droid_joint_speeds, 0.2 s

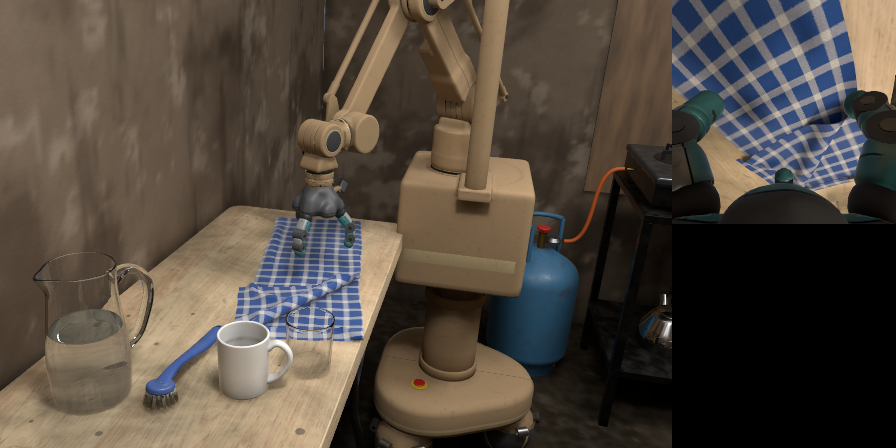R joints -61 45 144 0 90 -72, 297 487 87, 0 1 -100, -69 73 0, 114, tips 0 -67 119, 58 34 119, -58 34 119. Torso joints 64. Camera -14 1713 592, 20 -91 -35, -97 -23 4

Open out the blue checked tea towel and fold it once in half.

[0.28, -0.13, 0.22, -0.01, 0.04, -0.17, 0.13, 0.000, 0.000, 0.000, 0.000, 0.000, 0.000, 0.000, 0.000, 0.000, 0.000]
